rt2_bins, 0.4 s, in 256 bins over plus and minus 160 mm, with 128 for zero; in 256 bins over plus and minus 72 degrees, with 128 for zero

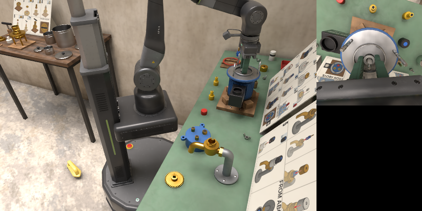R 450 -139 937, 0 0 -100, 29 96 0, 24. Base. Camera -49 -948 1459, 12 78 -61, 98 -20 -6

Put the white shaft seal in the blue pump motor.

0 128 128 128 128 128 128 165 128 128 128
